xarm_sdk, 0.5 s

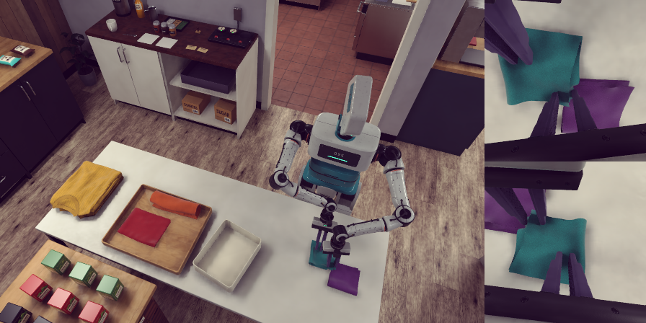R 460 51 20, 54 6 -84, 10 -99 0, 13. L 528 137 29, 16 8 -98, -29 96 3, 27. Base. Camera 1354 -13 1721, -59 -25 -77, -39 92 -1
right.set_servo_cartesian([459.6, 51.1, 19.7, -179.7, -33.1, 5.8])
right.set_gripper_position(88)
left.set_servo_cartesian([527.7, 136.6, 28.7, 178.1, 10.5, -163.3])
left.set_gripper_position(178)
base.move(0.0, 0.0, 0.0)

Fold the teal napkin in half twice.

right.set_servo_cartesian([459.7, 50.8, 19.7, -179.7, -33.1, 5.8])
left.set_servo_cartesian([518.9, 146.3, 57.9, 178.2, 10.2, -163.2])
left.set_gripper_position(409)
base.move(0.1, 0.0, 0.0)
